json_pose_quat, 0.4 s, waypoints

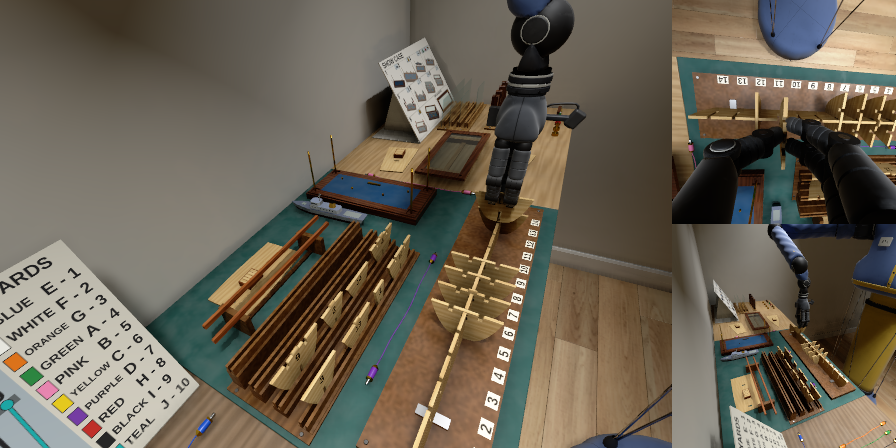R 496 -248 152, 2 10 -100, 20 97 10, 0, tips 0 -11 176, 15 10 178, -15 11 178. Base. Camera 571 337 509, 34 -73 -59, -93 -34 -12
{"arm": {"position": [0.496, -0.248, 0.152], "rotation": [0.007, 0.102, 0.994, 0.049], "gripper": 0.000, "thumb": [0.000, -0.011, 0.176], "index": [0.015, 0.010, 0.178], "middle": [-0.015, 0.011, 0.178]}, "base": [0.000, 0.000, 0.000]}

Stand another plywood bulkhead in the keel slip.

{"arm": {"position": [0.496, -0.249, 0.150], "rotation": [0.006, 0.102, 0.994, 0.050], "thumb": [0.000, 0.014, 0.163], "index": [0.015, -0.011, 0.168], "middle": [-0.015, -0.010, 0.169]}}
